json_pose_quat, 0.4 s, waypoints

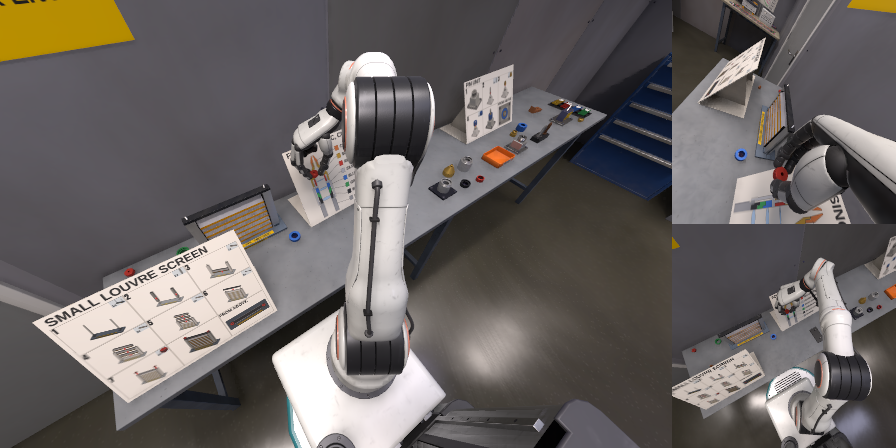R 569 -181 250, 0 -1 -100, 39 92 -1, 18, tips 22 47 176, 34 85 177, 8 87 178, -14 62 79, -31 60 72. Base. Head -34 52. Camera 4 113 778, 51 -34 -79, -56 -83 0
{"arm": {"position": [0.569, -0.181, 0.250], "rotation": [0.000, 0.199, 0.980, -0.005], "gripper": 0.018, "thumb": [0.022, 0.047, 0.176], "index": [0.034, 0.085, 0.177], "middle": [0.008, 0.087, 0.178], "ring": [-0.014, 0.062, 0.079], "little": [-0.031, 0.060, 0.072]}, "base": [0.000, 0.000, 0.000], "head": [-0.592, 0.907]}

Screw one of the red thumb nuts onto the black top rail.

{"arm": {"position": [0.620, -0.061, 0.285], "rotation": [-0.001, 0.000, 1.000, 0.003], "gripper": 0.003, "thumb": [0.023, 0.062, 0.171], "index": [0.032, 0.078, 0.176], "middle": [0.008, 0.079, 0.175], "ring": [-0.014, 0.061, 0.079], "little": [-0.030, 0.059, 0.072]}}
